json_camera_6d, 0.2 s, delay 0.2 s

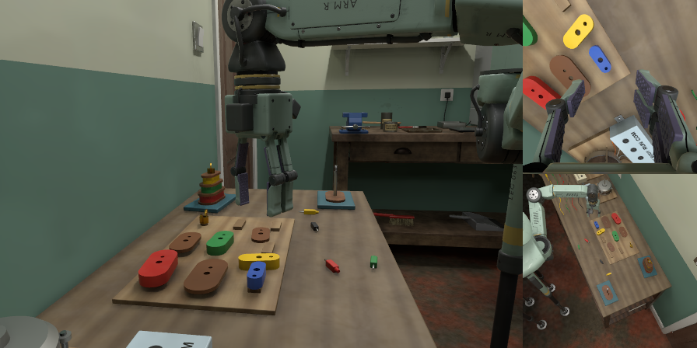R -2 34 548, 2 98 20, 74 12 -67, 62. Base. Camera 1098, -1 -98 -20
{"arm": {"position": [-0.002, 0.034, 0.548], "rotation": [0.675, -0.160, 0.720, 0.737, 0.116, -0.666], "gripper": 0.062}, "base": [0.000, 0.000, 0.000]}

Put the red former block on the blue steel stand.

{"arm": {"position": [-0.101, 0.055, 0.587], "rotation": [0.340, -0.191, 0.921, 0.941, 0.056, -0.335], "gripper": 0.062}, "base": [0.000, 0.000, 0.000]}
